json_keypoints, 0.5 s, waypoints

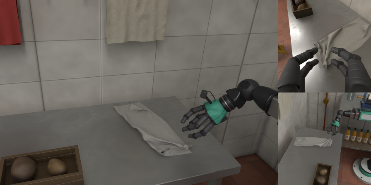R 638 259 818, 27 67 -69, 93 -38 -1, 34, tips 18 -25 147, 18 25 147, -18 25 146, -18 -26 147. Camera -31 702 1350, 84 -31 -46, -32 -95 5
{"arm": {"points": [605.7, 178.4, 900.7, 613.0, 268.8, 817.7, 662.9, 248.4, 817.4], "thumb": [18.4, -24.8, 146.9], "index": [18.4, 25.1, 146.5], "middle": [-18.4, 25.1, 146.3], "ring": [-18.4, -25.7, 146.7]}}

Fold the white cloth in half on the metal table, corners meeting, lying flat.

{"arm": {"points": [606.1, 179.3, 927.9, 613.3, 268.2, 843.2, 662.5, 248.0, 843.0], "thumb": [18.4, -24.9, 146.9], "index": [18.4, 25.2, 147.0], "middle": [-18.4, 25.2, 146.2], "ring": [-18.4, -26.4, 147.1]}}
